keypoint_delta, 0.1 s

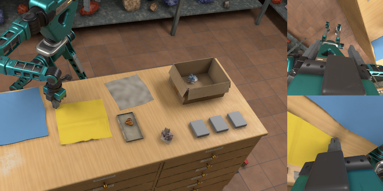R -246 1305 1041, 0 100 1, -88 0 47, 2. L -121 1002 1471, 0 100 0, -42 0 -91, 94. Camera 1319, 10 74 66, 99 -14 0

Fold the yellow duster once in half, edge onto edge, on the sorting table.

R502491499504499498496499502 L500500499
